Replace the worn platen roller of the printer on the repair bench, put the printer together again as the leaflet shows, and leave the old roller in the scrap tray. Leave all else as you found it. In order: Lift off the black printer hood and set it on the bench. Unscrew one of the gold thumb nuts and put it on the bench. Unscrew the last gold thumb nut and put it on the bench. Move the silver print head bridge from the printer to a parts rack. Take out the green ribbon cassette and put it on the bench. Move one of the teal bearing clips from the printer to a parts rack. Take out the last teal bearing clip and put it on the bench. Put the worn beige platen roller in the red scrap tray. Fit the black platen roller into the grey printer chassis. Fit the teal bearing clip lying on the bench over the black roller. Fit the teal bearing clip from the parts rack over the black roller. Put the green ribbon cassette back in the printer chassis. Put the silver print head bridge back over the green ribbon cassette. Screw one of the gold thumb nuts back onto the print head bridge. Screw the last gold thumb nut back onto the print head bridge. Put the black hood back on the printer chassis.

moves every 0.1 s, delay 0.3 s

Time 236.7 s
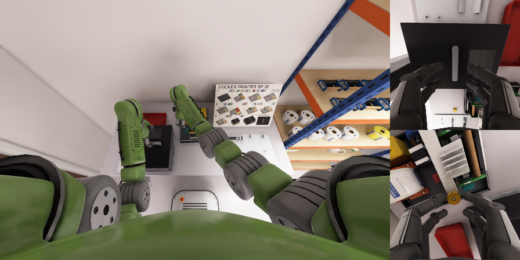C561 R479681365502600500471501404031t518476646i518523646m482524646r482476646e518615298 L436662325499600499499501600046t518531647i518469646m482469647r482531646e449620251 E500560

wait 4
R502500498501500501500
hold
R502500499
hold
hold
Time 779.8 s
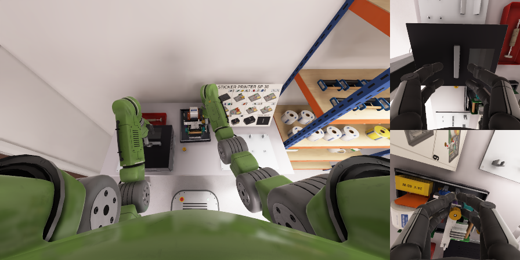C561 R517681368502600501534500406000t519493647i518510647m482519647r482480647e536622293 L436659324499600500499500600046t518531647i518469647m482469646r482531647e449619251 E500560

Rt500528480i500461470m500458474r500541475
Rt500536471i500453455m500449459r500551460
hold
R501498499r500550461
R501498499500499501500m500450461r500549462
hold
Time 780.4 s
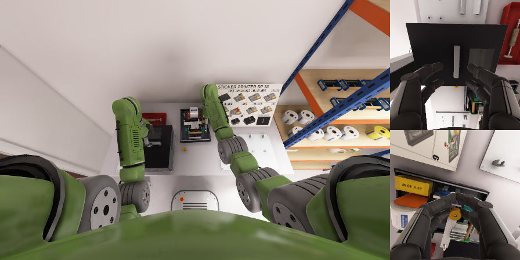C561 R517681367502600501534500406000t519498645i518506646m482516646r482483645e536622293 L436659324499600500499500600046t518531647i518469647m482469646r482531647e449619250 E500560

hold
R501498499500501500500
R501498498500504500500
R501498498500507500500
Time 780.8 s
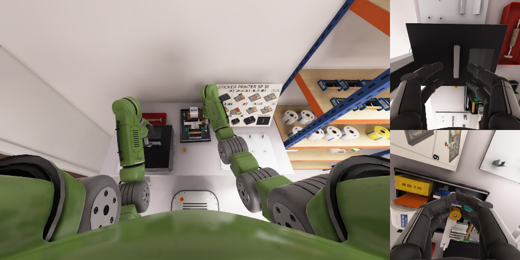C561 R517681367501600500535500406000t519498645i518506646m482516646r482483645e536622293 L436659324499600500499500600046t518531647i518469647m482469646r482531647e449619250 E500560

R501498498501508500500
R501497497501509500500
R501498497500509500500
R501498497500509500500
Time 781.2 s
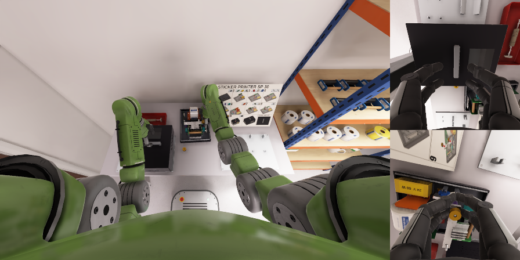C561 R517681367501600500528500404000t519498645i518506646m482516646r482484645e536622293 L436659324499600500499500600046t518531647i518469647m482469646r482531647e449619250 E500560

R501498498500507500500
R501498498500505500500
R501498498500504501500
R500498498500504501500
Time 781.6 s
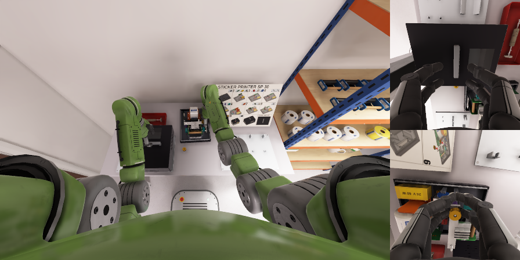C561 R517681366502600501517500401000t519498645i518506646m482516646r482483645e536623292 L436659324499600500499500600046t518531647i518469647m482469646r482531647e449619250 E500560

R500498498500504500500
R500498498500504500500
R500498498500503500500
R501498498500503501500
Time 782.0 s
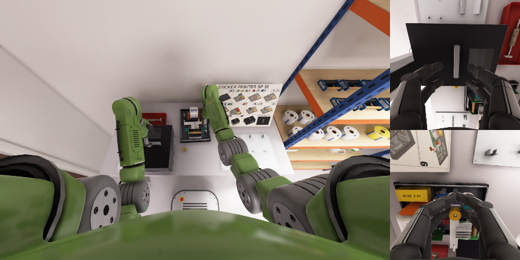C561 R517681366502600500511500401000t519498645i518506646m482516646r482483645e536623292 L436659324499600500499500600046t518531647i518469647m482469646r482531647e449619250 E500560

R501498498500504500500
R501498498500504500500
R500498498500504500500
R500498498500504501500
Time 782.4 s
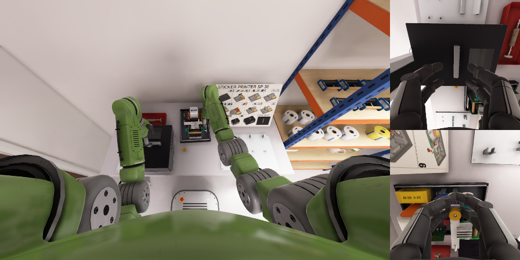C561 R517681366502600500507500400000t519498645i518506646m482516646r482483645e536623292 L436659324499600500499500600046t518531647i518469647m482469646r482531647e449619250 E500560

R500498498500506501500
R500498498501508500500
R500498498501509500500
R500498498500509500500
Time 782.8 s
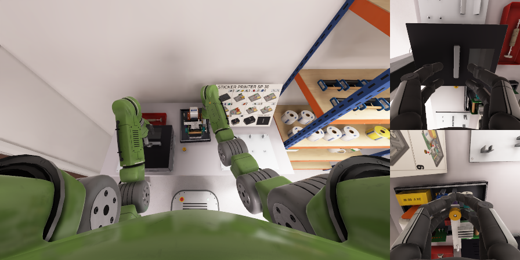C561 R517681366502600500502500400000t519498645i518506646m482516646r482483645e536623292 L436659324499600500499500600046t518531647i518469647m482469646r482531647e449619250 E500560

R500498498500508500500
R500498498500506500500
R500498499500504500500
R500498499500503501500
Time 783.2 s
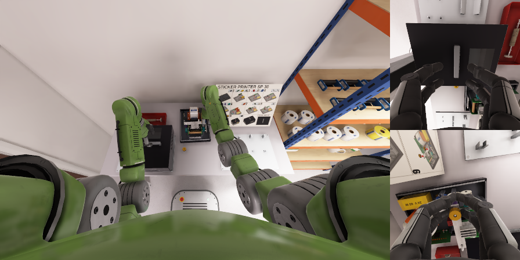C561 R517681366502600500490500400000t519498645i518506646m482516646r482483645e536624291 L436659324499600500499500600046t518531647i518469647m482469646r482531647e449619251 E500560

R500498498500504501500
R500499499500499500500
hold
hold
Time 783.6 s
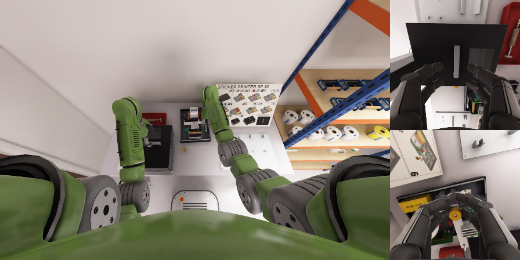C561 R517681365502600500486500401000t519498645i518506646m482516646r482483645e536624291 L436659324499600500499500600046t518531647i518469647m482469646r482531647e449619250 E500560

hold
R500499499500501500500
Rt500531476i500455460m500452464r500548465
Rt500515488i500472479m500467481r500533481
Rt500490499i500503497m500494497r500506497
Rt500477502i500520501m500509501r500491501
Ri500521503m500511501r500489501
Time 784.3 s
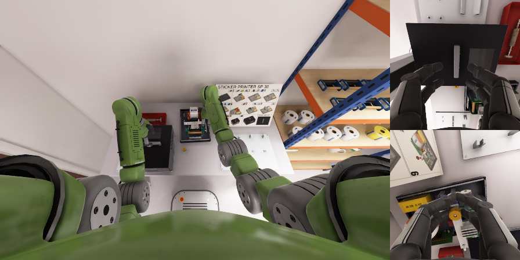C561 R517681365502600500487500401000t519498645i518506646m482516646r482483645e536624291 L436659324499600500499500600046t518531647i518469647m482469646r482531647e449619251 E500560

Rm500511501r500489501
Rm500505501r500495501
Rm500501500r500499500
Rm500499500r500501500
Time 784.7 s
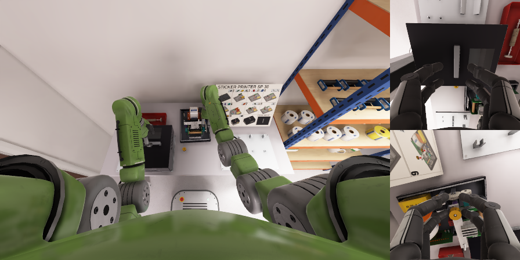C561 R517681366502600500487500401025t519478646i518519646m482523646r482477646e536624292 L436659324499600500499500600046t518531647i518469647m482469646r482531647e449619251 E500560

hold
R501498498r500501500
R501495499
R500492499
R500491499
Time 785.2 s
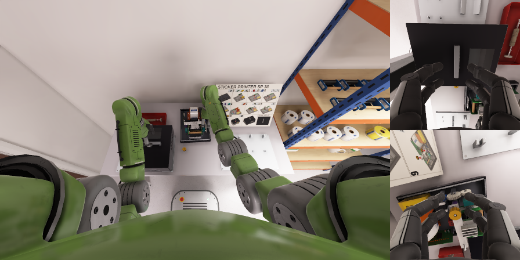C561 R517681365502600500487500401036t519474647i518526647m482527647r482473647e536624291 L436659324499600500499500600046t518531647i518469647m482469646r482531647e449619251 E500560

R500493498
R500493499
R500493499
R501493499
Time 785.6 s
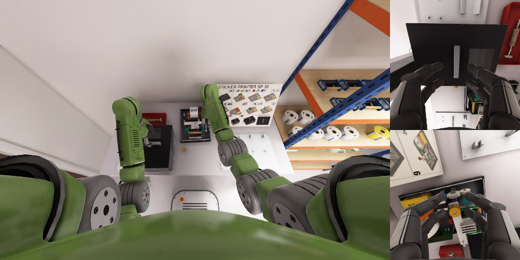C561 R517678365502600500487500401036t519474647i518526647m482527647r482473647e536623291 L436659324499600500499500600046t518531647i518469647m482469646r482531647e449619251 E500560

R501494499
R500493499
R500493499
R500493499
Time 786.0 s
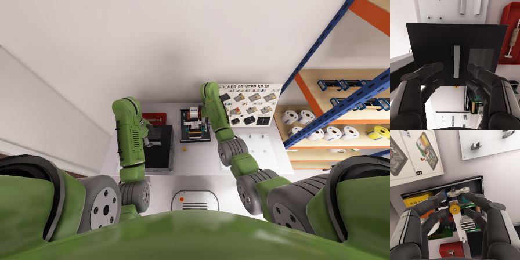C561 R517676365502600500487500401036t519474647i518526647m482527647r482473647e536623292 L436659324499600500499500600046t518531647i518469647m482469646r482531647e449619251 E500560

R501494498
R501494499
R501496499
hold
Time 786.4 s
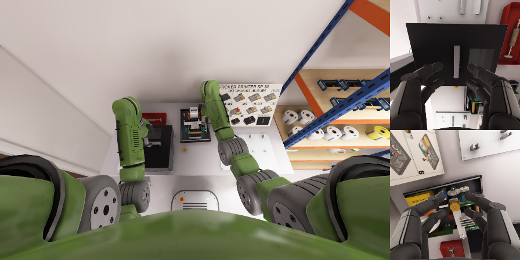C561 R517673365502600500487500401036t519474647i518526647m482527647r482473647e536622292 L436659324499600500499500600046t518531647i518469647m482469646r482531647e449619251 E500560

hold
R498499497
R490498490500499500500
R481497483501498500500
R477496478501498500500
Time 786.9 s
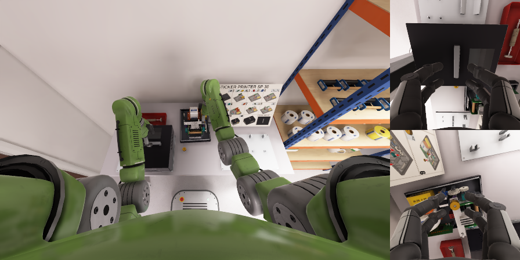C561 R517672365502600500487500401036t519474647i518526647m482527647r482473647e536621292 L436659324499600500499500600046t518531647i518469647m482469646r482531647e449619251 E500560

R475496477500498501500
R474497476500497501500
R474498476
R475497477500498500500
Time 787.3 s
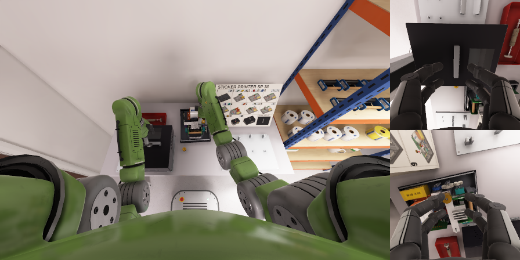C561 R510671360502600501489501401036t519474647i518526647m482527647r482473647e534623287 L436659324499600500499500600046t518531647i518469647m482469646r482531647e449619250 E500560

R475498478500498500500
R476504479500497500500
R476510478499497501500
R478513477499497501500
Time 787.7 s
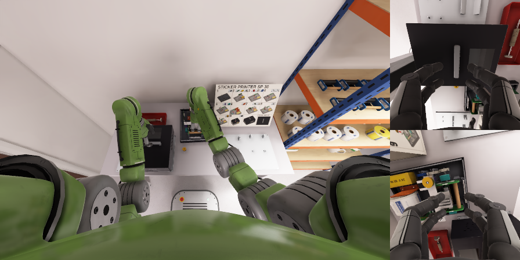C561 R500670350502600501492501400036t519474647i518526647m482527647r482473647e531625282 L436659324499600500499500600046t518531647i518469647m482469646r482531647e449619251 E500560

R479513478500497500500
R480514478500497500500
R480514478
R481515478500498501500
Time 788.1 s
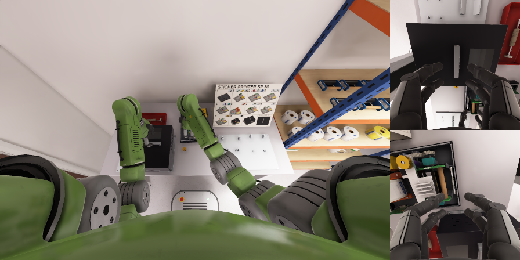C561 R490673342501600501496501400036t519474647i518526647m482527647r482473647e529628277 L436659324499600500499500600046t518531647i518469647m482469646r482531647e449619251 E500560

R483516480500498501500
R488522484
R493528489500499500500
R495531492
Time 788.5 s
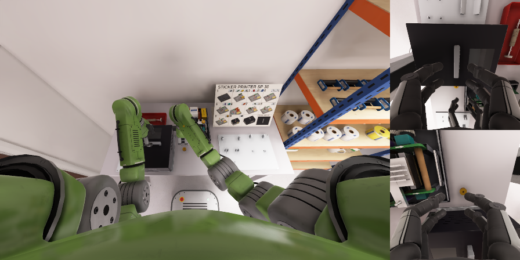C561 R481679333502600501499501400036t519474647i518526647m482527647r482473647e527631272 L436659324499600500499500600046t518531647i518469647m482469646r482531647e449619251 E500560

R495529494
R497518496
R500506498
hold
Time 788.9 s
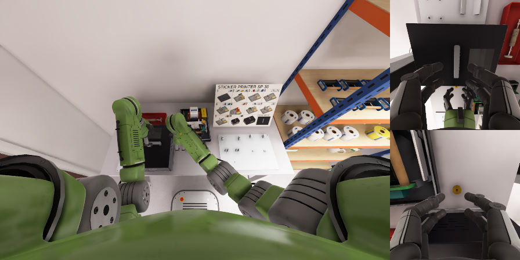C561 R477690328502600501501501400036t519474647i518526647m482527647r482473647e527634270 L436659324499600500499500600046t518531647i518469647m482469646r482531647e449619251 E500560

hold
R501499499
hold
R501501499
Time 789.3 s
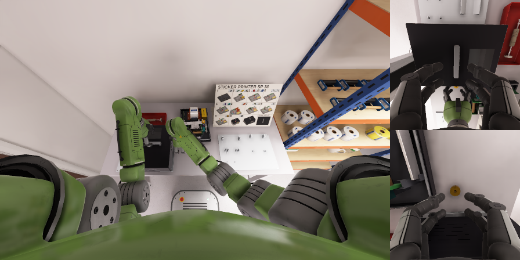C561 R476695327502600501501501400036t519474647i518526647m482527647r482473647e527635269 L436659324499600500499500600046t518531647i518469647m482469646r482531647e449619251 E500560

R501503499
R501505499
R501506499
R501506499
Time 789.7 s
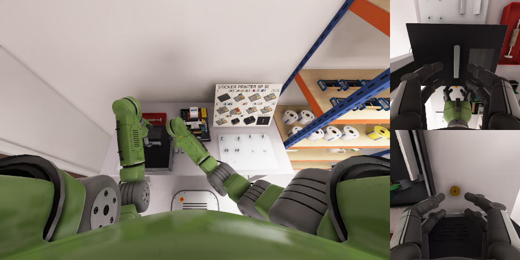C561 R476696327501600501501501400036t519474647i518526647m482527647r482473647e527635269 L436659324499600500499500600046t518531647i518469647m482469646r482531647e449619251 E500560

R502505499500500501500
R502505499
R502505499
R501505499
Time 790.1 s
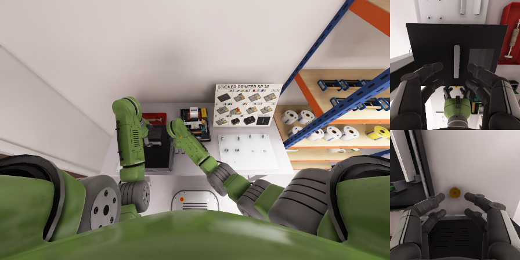C561 R476698327501600501501501400036t519474647i518526647m482527647r482473647e527635269 L436659324499600500499500600046t518531647i518469647m482469646r482531647e449619251 E500560

R501505499
R501505499
R501505499
R501506499
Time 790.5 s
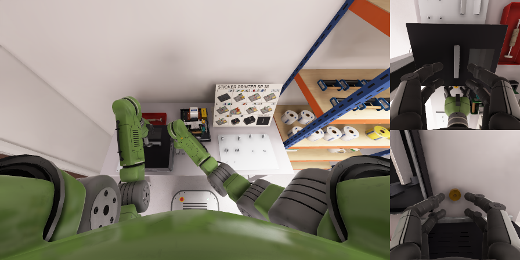C561 R477701327501600501501501400036t519474647i518526647m482527647r482473647e527636269 L436659324499600500499500600046t518531647i518469647m482469646r482531647e449619251 E500560

R501506499
hold
hold
R502500500500500500500
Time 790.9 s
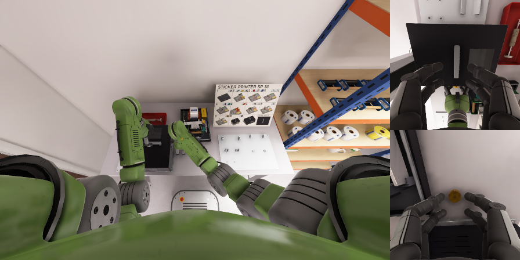C561 R477703327501600501501501400036t519474647i518526647m482527647r482474646e527636269 L436659324499600500499500600046t518531647i518469647m482469646r482531647e449619251 E500560

Rr500498500
hold
Rt500504500i500496500m500495500r500503501
Rt500505500i500495500m500494500r500504501
Rt500505500i500495500m500494500r500505500
R501499499t500505500i500495500m500494500r500506500
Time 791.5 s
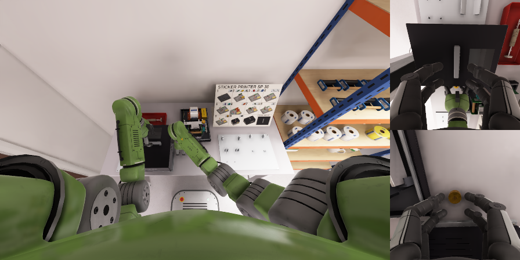C560 R477704327501600501502501400036t519474647i518526647m482527647r482476646e527636269 L436659324499600500499500600046t518531647i518469647m482469646r482531647e449619251 E500560

Rt500505500i500495500m500494500r500506500
Rt500505500i500495500m500494500r500506500
Rt499500500i500499500m500494500r500506500
Rm500494500r500506500
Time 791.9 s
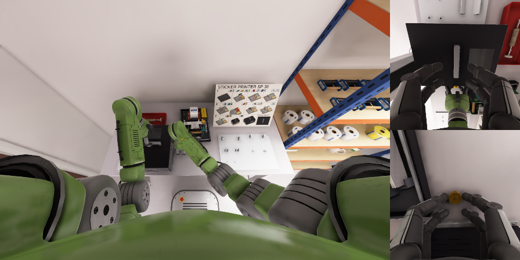C561 R477704327501600501501501400023t519481647i518520647m482520647r482481647e527636269 L436659324499600500499500600046t518531647i518469647m482469646r482531647e449619251 E500560

Rt500500499m500494499r500506499
Rm500494499r500506499
Rm500494500r500506500
hold
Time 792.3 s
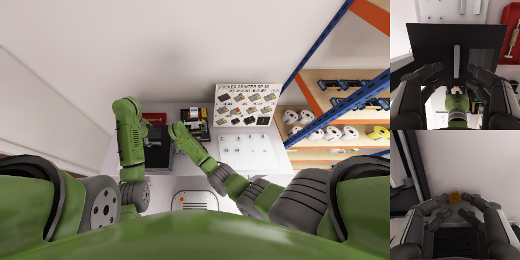C561 R477704327501600501501501400023t518481647i518520647m482513647r482488647e527636269 L436659324499600500499500600046t518531647i518469647m482469646r482531647e449619251 E500560

Ri500498499m500498500r500501500
Rt500504499i500493498m500496497r500504497
Rt500507498i500488496m500491495r500509495
Rt500509497i500486495m500489494r500512494
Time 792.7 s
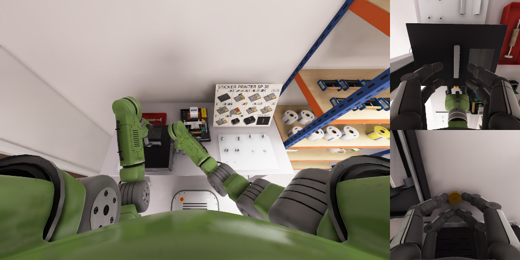C561 R477704327501600501501501400022t519481646i518520647m482508647r482493647e527636269 L436659324499600500499500600046t518531647i518469647m482469646r482531647e449619251 E500560

Rr500511495
Rt500509497
hold
R501496499
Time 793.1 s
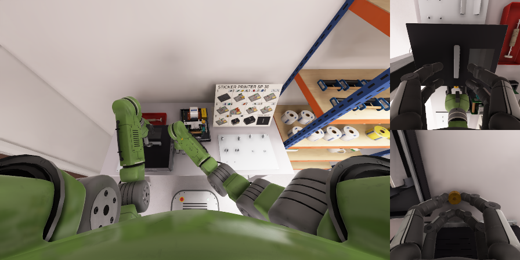C561 R477704327501600501501501400019t519482646i518517646m482506646r482495646e527636269 L436659324499600500499500600046t518531647i518469647m482469646r482531647e449619251 E500560

R501487498
R500478498500499500500
R500474498500497500500
R501474498500495500500
R501473499500495500500
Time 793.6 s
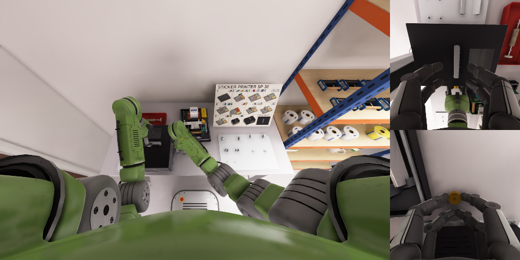C561 R477702327501600501501501400019t519482646i518517646m482506645r482495646e528636268 L436659324499600500499500600046t518531647i518469647m482469646r482531647e449619251 E500560

R502474499499494500500
R501477502499492500500
R501480504500490500500
R501482506500487499500
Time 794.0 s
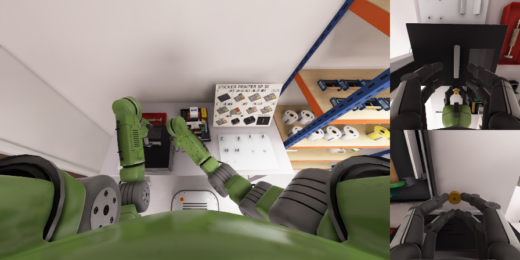C561 R477691327500600501507501400019t519482646i518517646m482506645r482495646e528635268 L436659324499600500499500600046t518531647i518469647m482469646r482531647e449619251 E500560

R502483506500486499500
R502483506500485500500
R502483506500485500500
R502483507500485500500
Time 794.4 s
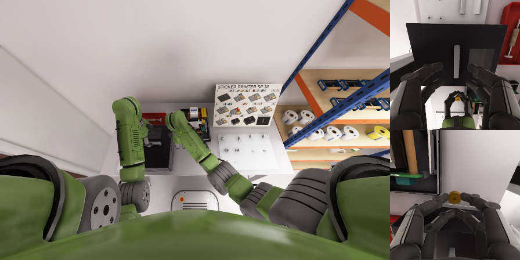C561 R477682328500600501521501402019t519482646i518517646m482506645r482495646e527632270 L436659324499600500499500600046t518531647i518469647m482469646r482531647e449619251 E500560

R502484508500486500500
R502486509500485500500
R503490510500485500500
R504494511500485500500
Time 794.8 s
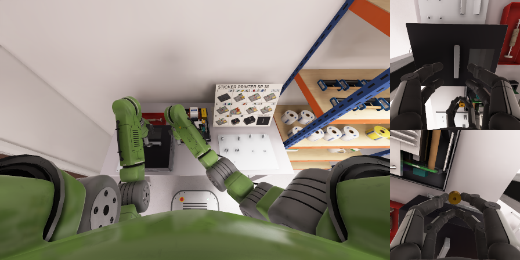C561 R478676331500600501541501409019t519482646i518517646m482506645r482495646e526628272 L436659324499600500499500600046t518531647i518469647m482469646r482531647e449619251 E500560

R505496511500485500500
R505497511501485500500
R505497512501486500500
R505498512500486500500
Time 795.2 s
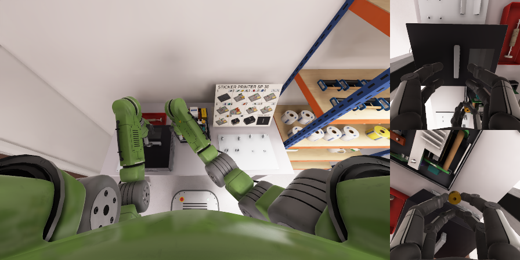C561 R478672336500600501559501420019t519482646i518517646m482506645r482495646e525625276 L436659324499600500499500600046t518531647i518469647m482469646r482531647e449619251 E500560

R505498511500485500500
R505498512501485500500
R505498512501485500500
R504497512500485500500
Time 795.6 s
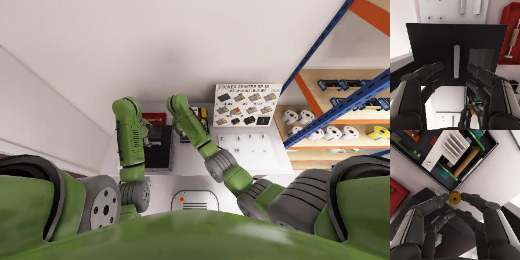C561 R480671341500600501575500434019t519482646i518517646m482506645r482495646e524623279 L436659324499600500499500600046t518531647i518469647m482469646r482531647e449619251 E500560

R504497511500485500500
R504498511500486501500
R504498512501486501500
R504499513501485500500
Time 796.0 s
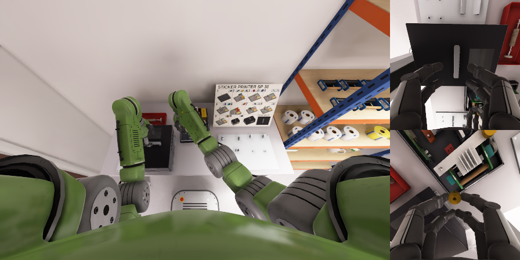C561 R482670346500600501587500452019t519482646i518517646m482506645r482495646e523620283 L436659324499600500499500600046t518531647i518469647m482469646r482531647e449619251 E500560

R503500513501485500500
R503503513500485500500t500510496i500488496
R503504513500485500500
R503505514501485500500
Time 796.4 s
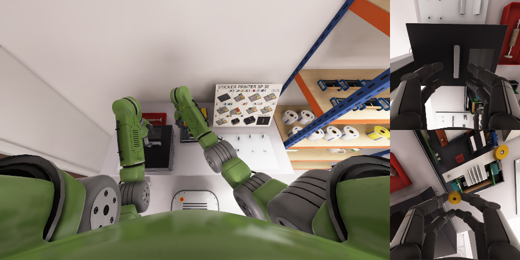C561 R483670351499600501596501471019t519482646i518517646m482506645r482495646e523618286 L436659324499600500499500600046t518531647i518469647m482469646r482531647e449619251 E500560

R502504512501487501500
R501502506
hold
R501499499501500500500
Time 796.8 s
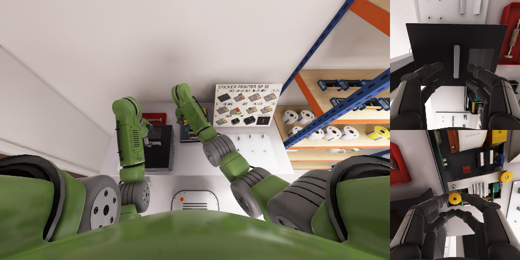C561 R484672357500600501600500492019t519483646i518518647m482506645r482495646e522615291 L436659324499600500499500600046t518531647i518469647m482469646r482531647e449619251 E500560

hold
hold
R501501499500500500500
R501503499
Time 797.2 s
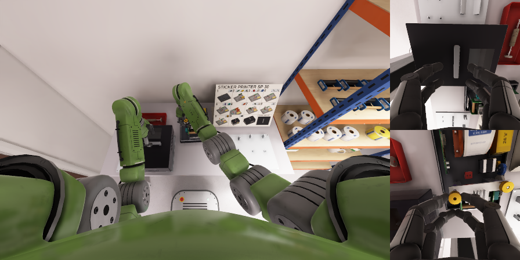C561 R484673359499600501600501498019t519483646i518518647m482506645r482495646e522615292 L436659324499600500499500600046t518531647i518469647m482469646r482531647e449619250 E500560

R501503499
R501503499
R500503499
R500503499
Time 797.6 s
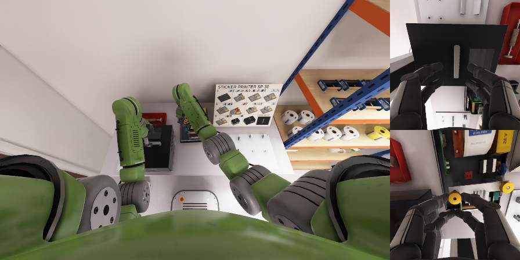C561 R484673359499600501600501499019t519483646i518518647m482506645r482495646e522615292 L436659324499600500499500600046t518531647i518469647m482469646r482531647e449619251 E500560

R501503499
R501503499
hold
hold
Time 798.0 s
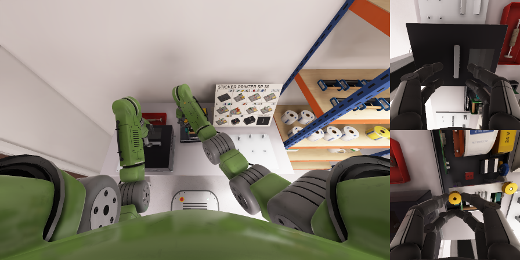C561 R484675360499600501600501499019t519483646i518518647m482506645r482495646e522615292 L436659324499600500499500600046t518531647i518469647m482469646r482531647e449619251 E500560

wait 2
R501500499
hold
R502500499
R502500500
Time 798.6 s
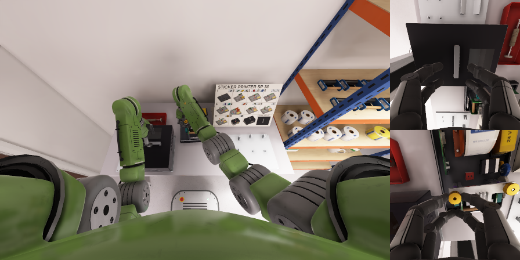C561 R484676360499600501600501499019t519483646i518518647m482506645r482495646e522615292 L436659324499600500499500600046t518531647i518469647m482469646r482531647e449619251 E500560

hold
R501501499
hold
R501501499
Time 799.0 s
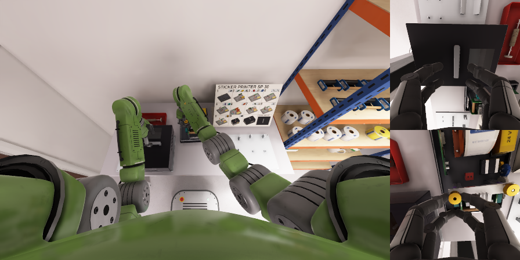C561 R484677360499600501600501499019t519483646i518518647m482506645r482495646e522616292 L436659324499600500499500600046t518531647i518469647m482469646r482531647e449619251 E500560

R501500499
R501501499
R501501499
R501501499
